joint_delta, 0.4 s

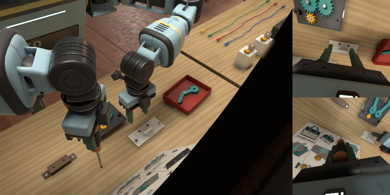R joints 131 13 -95 76 -76 92 -162, 550 -38 249, 0 0 -100, -71 71 0, 29. L joints 115 39 -100 113 -95 80 -102, 447 154 85, 0 0 -100, -6 100 0, 53. Torso joints 408. Base. Camera 838 -115 688, -53 42 -74, 60 80 2

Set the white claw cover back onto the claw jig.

R500500500500500500500471 L481495481425485469459500
